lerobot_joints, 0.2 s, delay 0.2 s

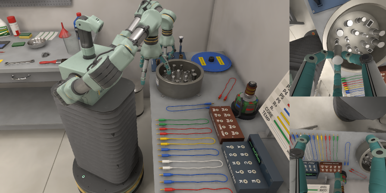R joints 126 12 -79 87 -105 137 123, 383 -8 1162, 0 0 -100, 0 100 0, 142, tips 0 -82 147, 71 41 147, -71 41 147. L joints -10 120 34 124 -90 110 53, 314 349 1047, -1 2 -100, 74 68 1, 21, tips 0 18 145, 16 -10 145, -16 -9 145. Torso joints 255. Base. Camera 754 -776 1707, -37 69 -63, 89 45 -2
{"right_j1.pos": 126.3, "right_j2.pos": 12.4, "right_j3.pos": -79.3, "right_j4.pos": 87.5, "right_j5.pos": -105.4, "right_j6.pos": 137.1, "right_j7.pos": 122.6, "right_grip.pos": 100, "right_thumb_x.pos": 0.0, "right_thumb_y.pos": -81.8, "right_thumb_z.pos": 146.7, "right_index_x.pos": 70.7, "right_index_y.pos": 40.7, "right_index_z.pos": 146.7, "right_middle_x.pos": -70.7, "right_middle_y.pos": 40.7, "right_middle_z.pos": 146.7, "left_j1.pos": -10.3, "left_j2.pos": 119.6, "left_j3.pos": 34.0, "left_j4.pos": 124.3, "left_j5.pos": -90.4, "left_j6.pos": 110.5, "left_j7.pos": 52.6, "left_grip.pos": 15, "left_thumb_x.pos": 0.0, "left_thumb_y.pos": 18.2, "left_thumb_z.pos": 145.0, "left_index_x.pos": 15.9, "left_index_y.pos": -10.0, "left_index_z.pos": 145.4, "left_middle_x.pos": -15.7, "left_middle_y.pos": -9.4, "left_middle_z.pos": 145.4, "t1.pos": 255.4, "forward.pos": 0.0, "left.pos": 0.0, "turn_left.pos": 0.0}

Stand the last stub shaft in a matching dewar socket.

{"right_j1.pos": 126.3, "right_j2.pos": 12.3, "right_j3.pos": -79.2, "right_j4.pos": 87.5, "right_j5.pos": -105.4, "right_j6.pos": 137.1, "right_j7.pos": 122.8, "right_grip.pos": 100, "right_thumb_x.pos": 0.0, "right_thumb_y.pos": -81.8, "right_thumb_z.pos": 146.7, "right_index_x.pos": 70.7, "right_index_y.pos": 40.7, "right_index_z.pos": 146.8, "right_middle_x.pos": -70.7, "right_middle_y.pos": 40.7, "right_middle_z.pos": 146.8, "left_j1.pos": -21.8, "left_j2.pos": 122.9, "left_j3.pos": 38.6, "left_j4.pos": 129.1, "left_j5.pos": -88.2, "left_j6.pos": 96.5, "left_j7.pos": 66.7, "left_grip.pos": 4, "left_thumb_x.pos": 0.0, "left_thumb_y.pos": -2.9, "left_thumb_z.pos": 132.8, "left_index_x.pos": -12.4, "left_index_y.pos": 7.4, "left_index_z.pos": 124.4, "left_middle_x.pos": 12.4, "left_middle_y.pos": 6.8, "left_middle_z.pos": 124.6, "t1.pos": 255.4, "forward.pos": 0.0, "left.pos": 0.1, "turn_left.pos": 0.0}
